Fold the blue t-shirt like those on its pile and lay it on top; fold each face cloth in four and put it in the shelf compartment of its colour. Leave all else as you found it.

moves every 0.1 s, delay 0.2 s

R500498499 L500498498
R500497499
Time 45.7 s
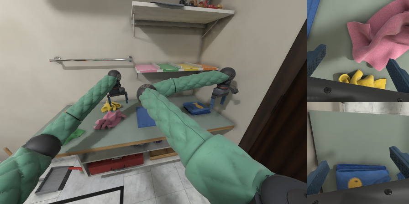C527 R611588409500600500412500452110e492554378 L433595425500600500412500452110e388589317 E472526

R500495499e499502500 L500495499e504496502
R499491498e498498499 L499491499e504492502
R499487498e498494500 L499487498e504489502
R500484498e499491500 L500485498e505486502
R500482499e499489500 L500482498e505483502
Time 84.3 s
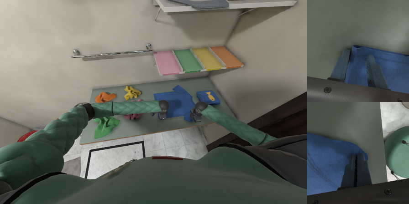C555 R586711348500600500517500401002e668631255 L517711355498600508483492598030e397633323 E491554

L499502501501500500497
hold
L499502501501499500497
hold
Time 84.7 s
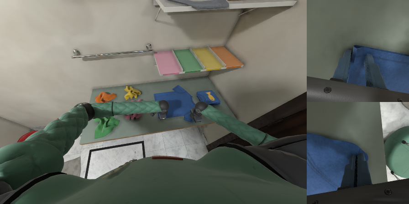C555 R586711348500600500517500401002e668631256 L517711355499600508483492598026e397633323 E491554

L499501501501500500497
hold
L499501501501500500497
hold
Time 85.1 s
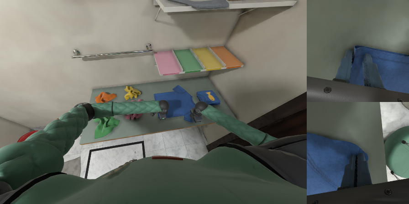C555 R586711348500600500517500401002e668631256 L517711355499600508483492598021e397633323 E491554

L499501500501499500497
R500501499500500499497 L499501500501499500493
L499501499501500500494
L499501499500500500496
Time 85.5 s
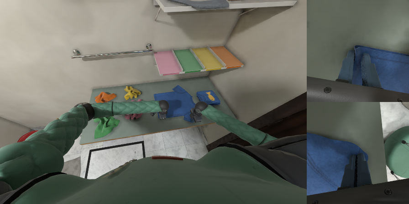C555 R586711348500600500517500401002e668631255 L517711355499600509483491598015e397633323 E491554

hold
L499502498500500500497
hold
hold
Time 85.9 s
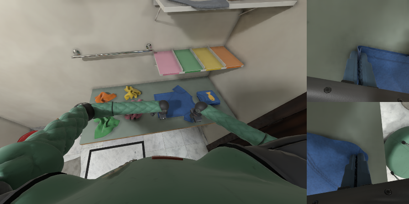C555 R586711348501600500517500401002e668631256 L517711356498600509483491598003e397633323 E491554

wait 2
R500495499 L499499499498500500500
R500488500 L499496499
R499481501 L499493500497500499500
R498477502 L499491500497500499500
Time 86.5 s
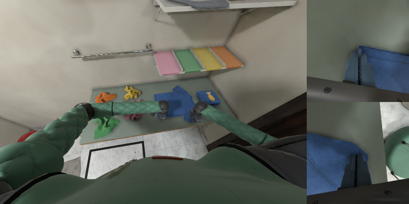C555 R586710348501600500517500401001e668631256 L517711356498600509483491598003e397633323 E491554

R498476504 L499490501497500499500
R498476507e499500508 L499490501497500500500e503494506
R498477510 L499490502496500500500
R498478512 L499491503495500499500
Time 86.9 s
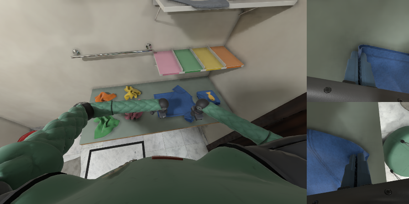C555 R585702349501600500517500401001e669628257 L516708356499600505483495598003e396632323 E491554

R497479515 L498492505495500499500
R496482517 L497492506495500499500
R495487518501500500500 L498492505495500499500
R495490518502500501500 L498492506495500499500
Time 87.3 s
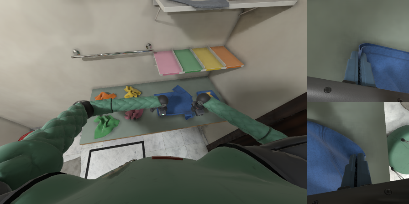C555 R584693354501600500517499401001e669628262 L516705357500600498483502598003e396630325 E491554

R495492520503500501500 L498493506495500499500
R495494522 L498493507494500499500
R494495524503500500500 L499494507494500499500
R495496524503500500500e486514516 L499494508494500499500
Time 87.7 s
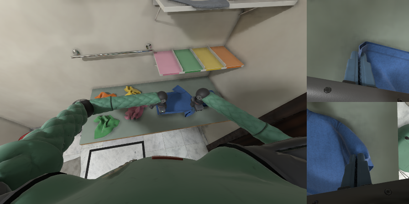C555 R583689363500600502517502402001e666631268 L515702360502599490483510598003e396628326 E491554

R496499521 L498497507494500499500
R496503520 L498498506494500499500
R497506520 L498499506494500499500
R496509519500500500500 L498498506494500498500
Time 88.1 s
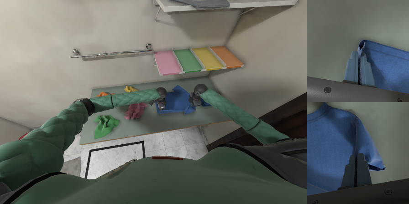C555 R581688372500600504517504402001e662634272 L515700364503598482483518597003e397628327 E491554

R496511520 L498498507494500498500
R497512519499500500500 L498497506494500499500
R497511519498500499500 L498498507494500499500
R497509518496500499500 L498499507494500499500
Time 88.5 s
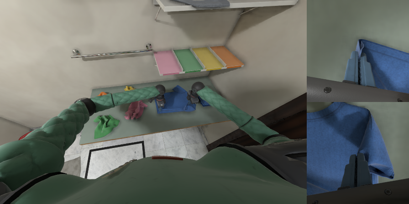C555 R580693382500600504517504402001e655638280 L515700367505596473484528595003e400628327 E491554

R496508518495500499500 L498500506493500499500
R495509518495500499500 L498501506493500499500
R496509518495500499500 L498502506493500499500
R496509517494500499500 L499502507494500499500e515499505
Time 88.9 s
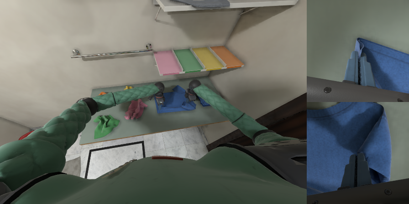C555 R578698390501600497517497402001e649642288 L514700370506593463484537591003e402628328 E491554

R497508518492500498500 L499503507493500499500e517499505
R496507518490501498500 L498504508492500499500e518501504
R495507517490500498500 L498506507491500499500e519503503
R495505517490500498500 L498505506492500498500
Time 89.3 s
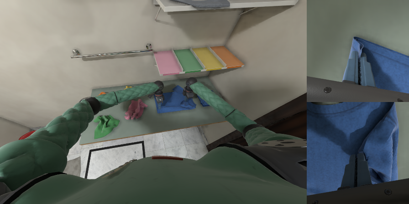C555 R577703397503599487517487402001e640644298 L514702373508589454485546587003e407629329 E491554

R495504516490500498500 L498505505492500498500
R495503513491500498500 L498505503493499499500
R497502510493500498500 L499504502494500499500
R498501507495500499500e485495521 L498503501496500499500
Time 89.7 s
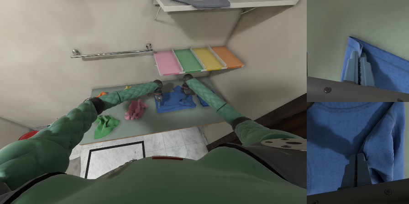C555 R575705404505596472516472405001e631644308 L513705376510582444486557581003e412630329 E491554

R499499504
L499500499
hold
hold
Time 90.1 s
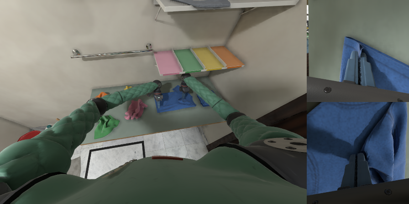C555 R575707407506594466516466407001e629643312 L513706376511579440486561578003e414630329 E491554

hold
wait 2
R499498500 L499498499
hold
R499498499
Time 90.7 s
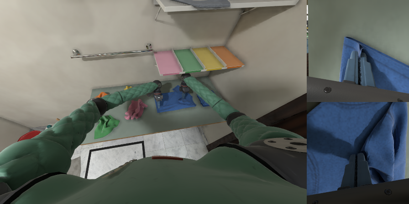C555 R575706407506594467516466407001e629643312 L513707377511579440486561578003e414630329 E491554

L499499499
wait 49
R499498498
R500495494502500500500 L499496497501500500500
R501493489506500500500 L500495495503500501500
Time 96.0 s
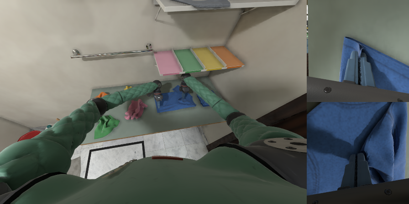C555 R574706407506594467516466407001e629643312 L513707377511579440486561578003e414630329 E491554

R503490483509500501500 L500494493505500501500
R504489479511500502500 L500493491507500501500
R504488478512500503500 L500493490507500501500
R503488478512500502500 L501494490507500501500
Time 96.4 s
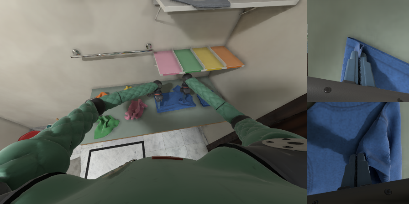C555 R576703401505597478516477404001e637643304 L513705374510583445485556582003e410630328 E491554

R502488478510500502500 L501495491506500501500
R502488478508500502500 L501495492506500501500
R503488478507500501500 L501495492507500501500
R503487478506500501500 L501496492507500501500
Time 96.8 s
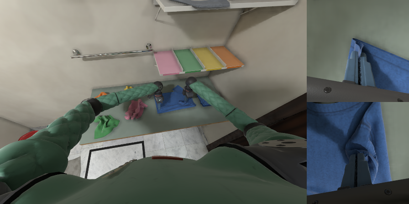C555 R577699393502600493517492402001e647641292 L514703371508588453484547587003e406630328 E491554

R502487477506500501500 L500496492506500501500
R503488475506500501500 L501497491506500501500
R504489473504500501500 L501498490507500501500
R505489470502500501500 L502499488508500501500e497498501
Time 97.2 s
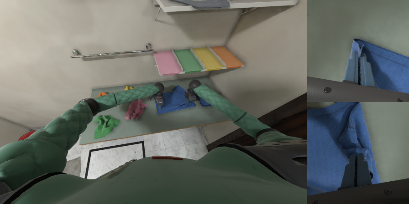C555 R578694384501600502517502401001e656637283 L514702368507592462484539591003e402629327 E491554

R505491471501500500500 L501499488508500501500
R504492474501500500500 L501499489507500501500
R502495482 L500500492504500501500
R499499494
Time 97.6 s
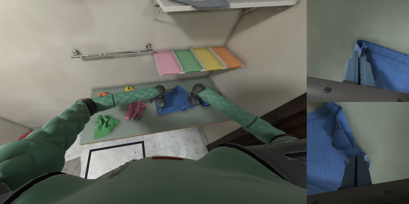C555 R580691374500600504517504402001e662632276 L515702365505596471483529594003e400628327 E491554

R497503509 L498499502497500499500
R495506520 L498499506494500498500
R494507527499500500500e478518521 L497499509492500499500
R494508528498500499500 L498499509492500499500
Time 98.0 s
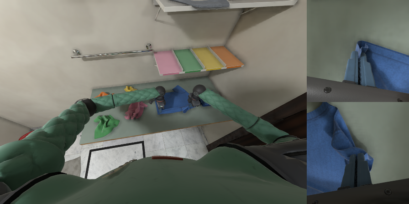C555 R580692374500600504517504402001e663631275 L515702364505595471483530594003e399629327 E491554

R496508525496500499500 L498499508493500499500
R496509521495500499500 L498499506493500498500
R496511519494500499500 L498500506492500498500
R497512519493500498500 L498502506492500498500
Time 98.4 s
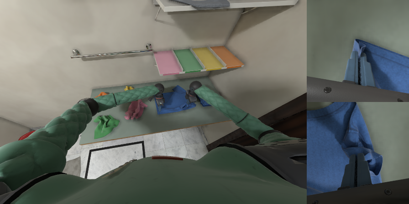C555 R578696385500600499517499401001e655637283 L514703368507591460484541590003e402629327 E491554

R497513519491500498500 L499504506491500499500
R497512518489500498500 L498504505491500499500
R496510517488500498500 L499504504492500499500
R496508514488500497500 L498505503493500499500
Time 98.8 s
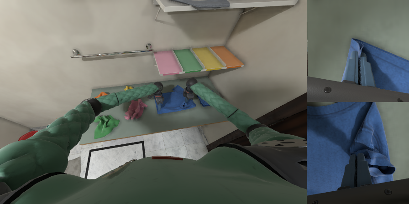C555 R577703394503599485517485403001e644642296 L514705371509585447485553583003e408630328 E491554

R497505510490500498500 L498504501494500499500
R497504507492500499500 L498502500496500499500
L499500500498500499500
R498499499499500499500
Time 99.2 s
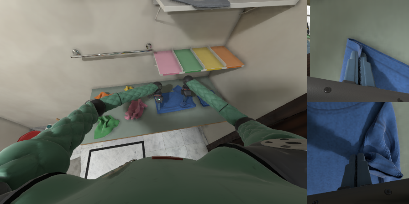C555 R576706399505595470516470406001e636643305 L513707372511580440486561578003e411632327 E491554

hold
R499498499
hold
hold
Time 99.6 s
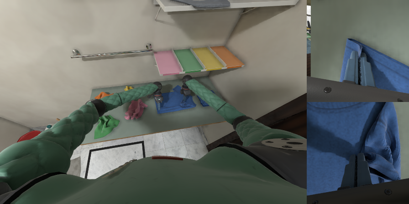C555 R576706399506595469516469406001e635643306 L513707372511579440486561578003e412632328 E491554

hold
R497499502
R494499505499500500500
R492499506498500500500
R493500506
R492500506499500499500
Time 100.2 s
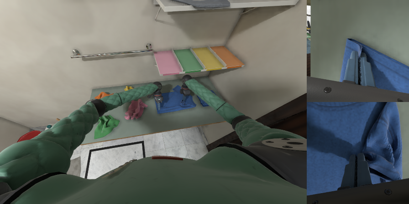C555 R574706401506595468516468407001e633643308 L513707372511579440486561578003e412632328 E491554

R493499506499500499500e488497516
R495498504e492496514
hold
hold
